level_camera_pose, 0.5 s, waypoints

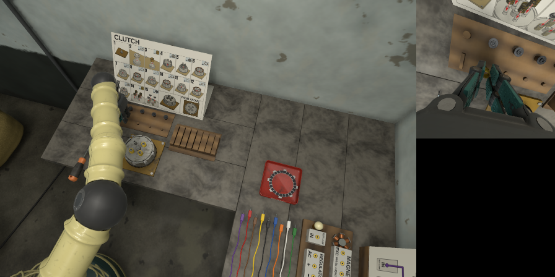R -368 1014 555, 0 100 0, 97 0 -25, 14. Base. Camera 1071, 0 91 40, 100 0 0
R408754389500600500597500475014 B500500500

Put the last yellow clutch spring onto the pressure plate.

R420733366500600500597500475000
